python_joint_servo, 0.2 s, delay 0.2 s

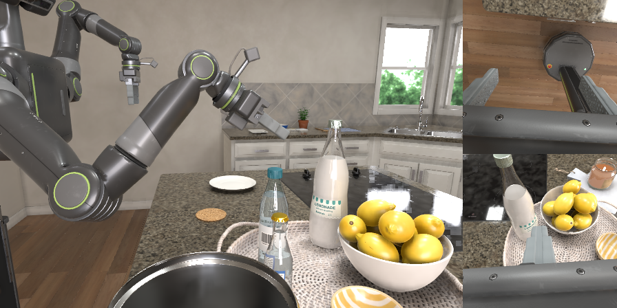R joints 45 32 97 -151 85 10, 712 -319 1227, 82 6 -57, 8 -100 1, 0. L joints 8 145 135 140 -61 29, 311 320 1276, 0 0 -100, 0 -100 0, 110. Torso joints 823. Camera 519 -894 1308, 15 97 -21, 99 -15 0
right.servo_j([0.787, 0.555, 1.696, -2.636, 1.478, 0.175])
right.gripper.move(0.000)
left.servo_j([0.136, 2.528, 2.351, 2.436, -1.072, 0.511])
left.gripper.move(0.110)
torso.move(0.823)

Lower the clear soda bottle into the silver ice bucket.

right.servo_j([0.771, 0.549, 1.696, -2.642, 1.467, 0.172])
right.gripper.move(0.040)
